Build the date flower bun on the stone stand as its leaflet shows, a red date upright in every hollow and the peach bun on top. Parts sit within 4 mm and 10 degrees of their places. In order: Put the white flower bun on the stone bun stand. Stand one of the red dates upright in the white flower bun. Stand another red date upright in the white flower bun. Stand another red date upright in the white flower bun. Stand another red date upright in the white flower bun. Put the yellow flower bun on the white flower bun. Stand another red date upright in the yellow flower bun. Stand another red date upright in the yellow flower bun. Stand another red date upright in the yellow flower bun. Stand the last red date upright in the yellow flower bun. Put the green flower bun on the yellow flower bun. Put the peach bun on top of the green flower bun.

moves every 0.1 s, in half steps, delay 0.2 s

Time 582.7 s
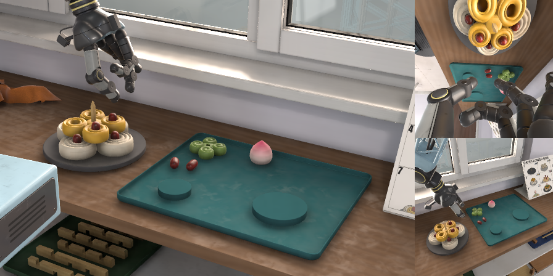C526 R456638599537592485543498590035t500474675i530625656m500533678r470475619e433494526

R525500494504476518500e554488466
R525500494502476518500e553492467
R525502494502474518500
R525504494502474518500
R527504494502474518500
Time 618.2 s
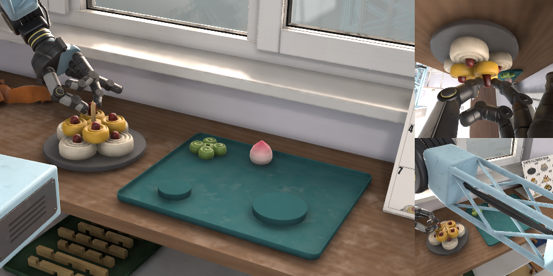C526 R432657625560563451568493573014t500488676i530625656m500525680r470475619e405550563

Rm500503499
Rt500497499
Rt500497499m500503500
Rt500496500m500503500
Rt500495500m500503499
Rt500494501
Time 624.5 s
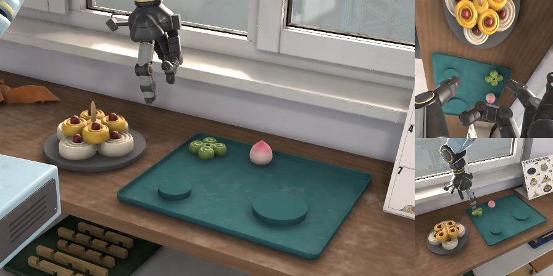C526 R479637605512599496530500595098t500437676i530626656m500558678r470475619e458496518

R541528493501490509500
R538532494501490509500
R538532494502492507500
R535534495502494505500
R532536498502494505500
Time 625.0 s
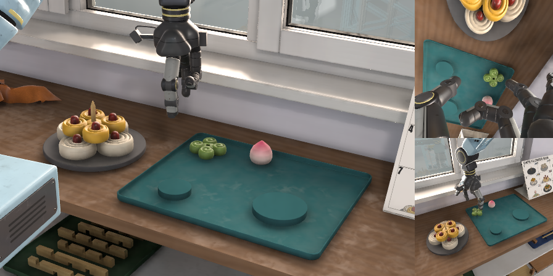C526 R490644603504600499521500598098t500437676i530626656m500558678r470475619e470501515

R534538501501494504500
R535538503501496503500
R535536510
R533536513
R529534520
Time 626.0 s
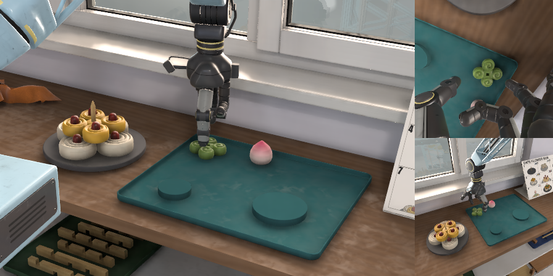C526 R505663608500600500516500599098t500437676i530626656m500558678r470475619e484519521

R499506502
Re508504496
R500500500
hold
hold
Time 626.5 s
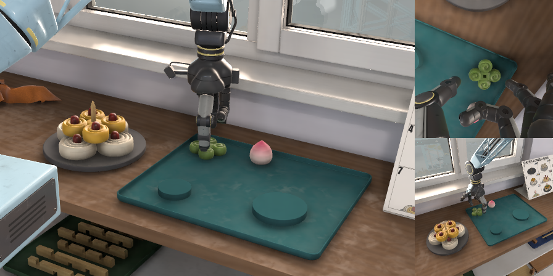C526 R505666610500600500516500599098t500437676i530626656m500558678r470475619e485522523

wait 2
R500502500
R499504502
R497506501
R497508501
R497510501
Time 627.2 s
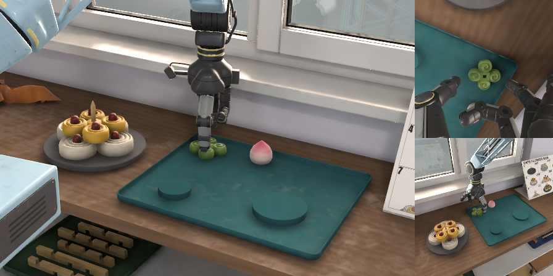C526 R505667610500600500516500599098t500437676i530626656m500558678r470475619e486523523

R497512501
R500512500
R500512500
R500510500
R498510499
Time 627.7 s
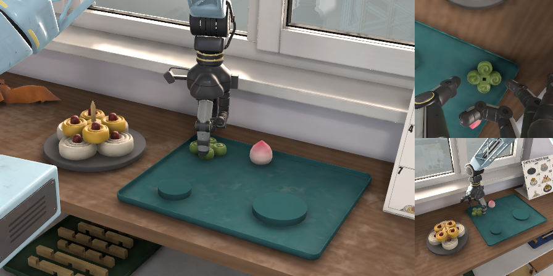C526 R505670610500600500516500599098t500437676i530626656m500558678r470475619e486525524

R498510499
R500512500
R500512500
R500510500
R500508500
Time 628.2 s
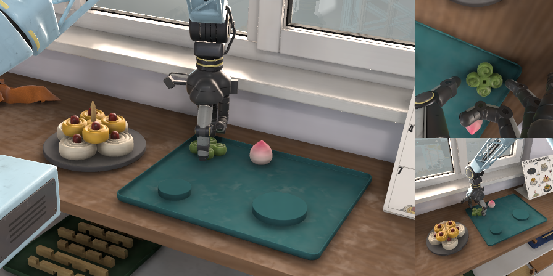C526 R505673610500600500516500599098t500437676i530626656m500558678r470475619e486526525

R500506500
hold
hold
Rt500504500m500498500
Rt500517500m500490500
hold
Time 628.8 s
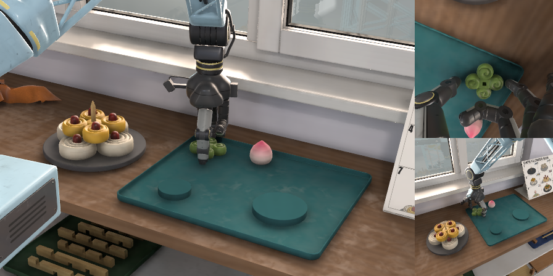C526 R505674610500600500516500599098t500437676i530626656m500558678r470475619e486527526

Rt500515500m500490500
Rt500515499m500490500
Rt500516498
Rt500517498
Rt500517498
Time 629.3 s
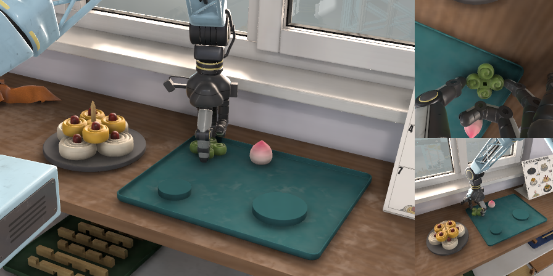C526 R505674610500600500516500599082t500450676i530626656m500555678r470475619e486527526

Rt500517497
Rt500517497
hold
hold
hold
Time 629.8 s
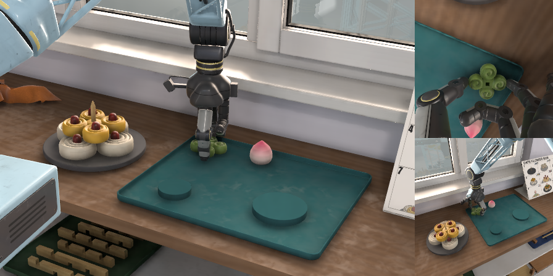C526 R505674610500600500516500599081t500455676i530626656m500560678r470475619e486527526

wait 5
R500496500
R500490500
R500478500
R501466498
R499458496
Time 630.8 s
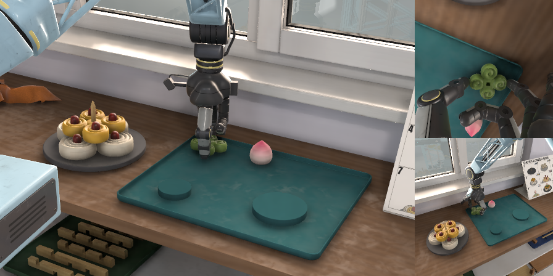C526 R505673610500600500516500599081t500457676i530626656m500561678r470475619e486527526

R496454494
R489456488499502502500
R485458482
R484458478500502500500
R482458479500504500500
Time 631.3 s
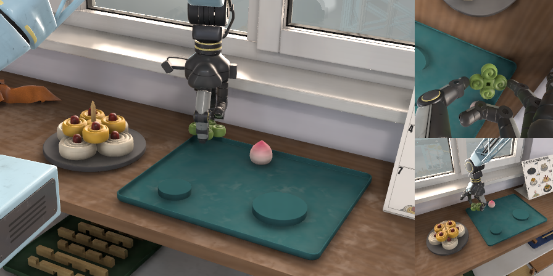C526 R503662608500600500517500599081t500457676i530626656m500561678r470475619e484519521

R479460482498506499500
R477462486497506501500
R472462490499506502500
R468464493500506500500
R463466498500506500500
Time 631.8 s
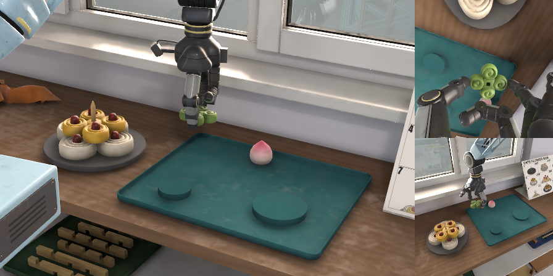C526 R498651603500600500521500598081t500457676i530626656m500561678r470475619e479509516

R460470499500506500500e482478492
R460472499497508501500
R460474499497508501500
R458476505500508500500
R456480504500508500500
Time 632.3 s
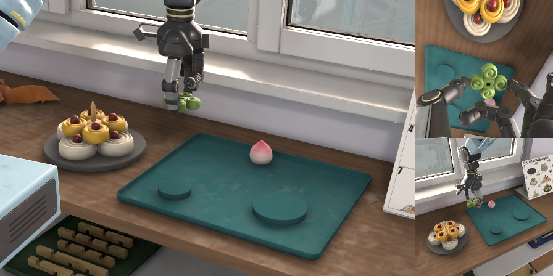C526 R488642602500600500528500596081t500457676i530626656m500561678r470475619e473502513

R454482504500508500500
R452486505500508500500
R453490507499508502500
R453494507499508502500
R453498507500508500500
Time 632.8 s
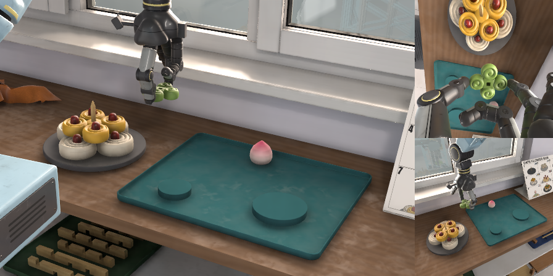C526 R475638604500600500535500594081t500457676i530626656m500561678r470475619e465497514

R451498507500508500500
R451500507500510500500
R450500504500510500500
R449498506500510500500
R451496507500510500500
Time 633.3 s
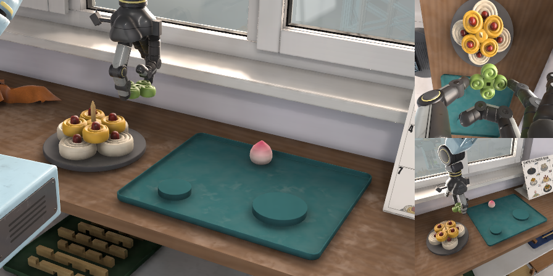C526 R462637606500600500543500590081t500457676i530626656m500561678r470475619e458495516

R453496507500508500500
R453496507500508500500e483498507
R454496510500508500500
R456500512500506500500
R453502514500504500500
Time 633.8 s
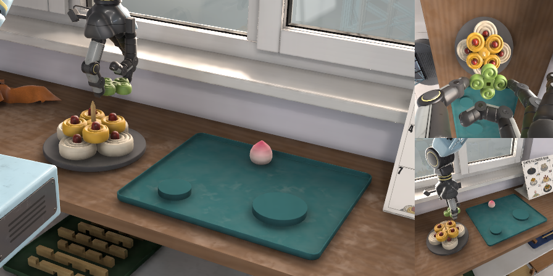C526 R449637608500600500550500586081t500457676i530626656m500561678r470475619e451494518

R456504512
R468514508502502501500
R482526504
R490524503
R495516502
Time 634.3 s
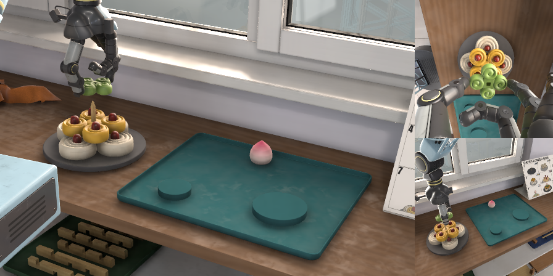C526 R439639611500600500553500585081t500457676i530626656m500561678r470475619e446495522

R496506501
hold
hold
hold
hold
R500500500
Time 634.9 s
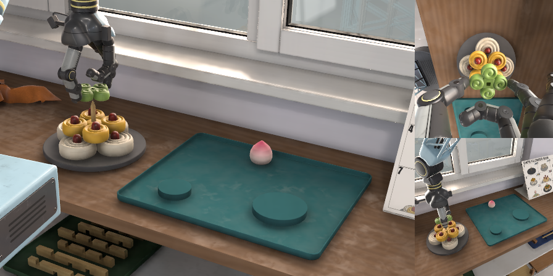C526 R437642611500600500553500585081t500457676i530626656m500561678r470475619e445496524

R500504500
R497506501503498499500
R497508501503498497500
R498508499503498497500
R498510499
R500512500
R502512501
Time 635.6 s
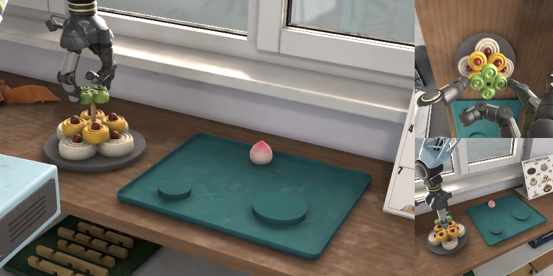C526 R437644612502600502552497585081t500457676i530626656m500561678r470475619e444496525

R502510501
R502510501
R500510500
R500510500
R502510501
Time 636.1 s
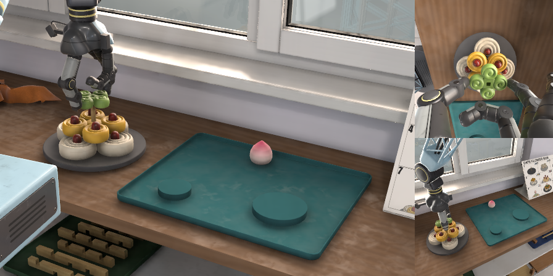C526 R437647612502600502552497585081t500457676i530626656m500561678r470475619e444498526

R502512501
R500512500
R500510500
R500510500
R500510500
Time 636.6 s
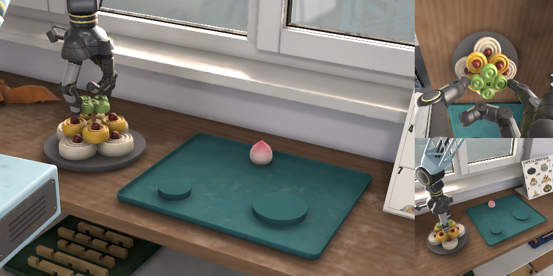C526 R437650612502600502552497585081t500457676i530626656m500561678r470475619e444499528

R500510500
R502510501
R502512501
R500512500
R500512500
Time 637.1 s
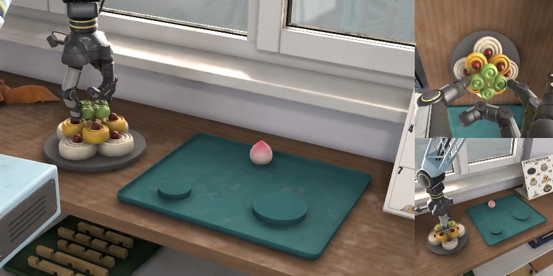C526 R437653612502600502552497585081t500457676i530626656m500561678r470475619e444501529

R500512500
R500512500
R500510500
R500508500
R500506500
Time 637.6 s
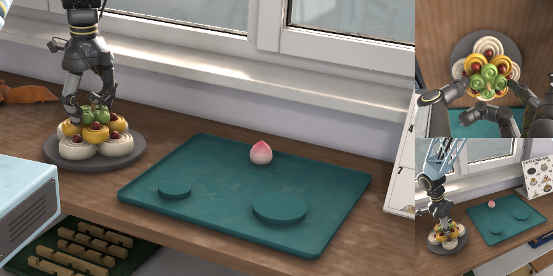C526 R437656612502600502552497585081t500457676i530626656m500561678r470475619e444502531

R500500500
hold
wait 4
Rt500490500m500505500
Rt500484501m500507500
Rt500483500m500508499
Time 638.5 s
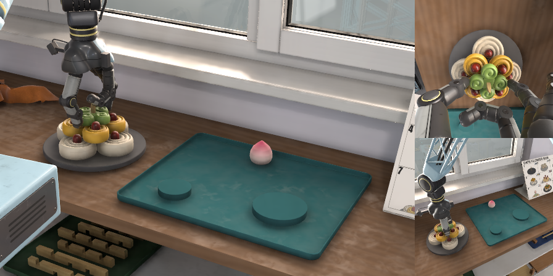C526 R437657612502600503552497585081t500457676i530626656m500561678r470475619e444503531

Rt500487499m500505499
Rt500498500m500500499
Rt500503500m500498500
Rt500505500
hold
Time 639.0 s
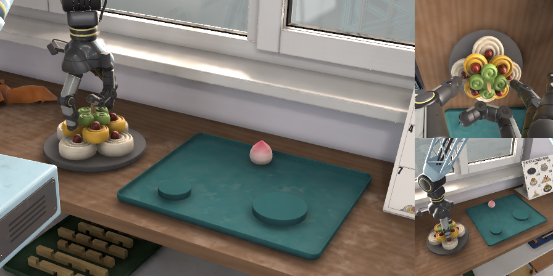C526 R437657612502600502552497585104t500441676i530626656m500568678r470475619e444503532

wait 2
R500494500
R500488500
R501478498
R501468498
R500460500
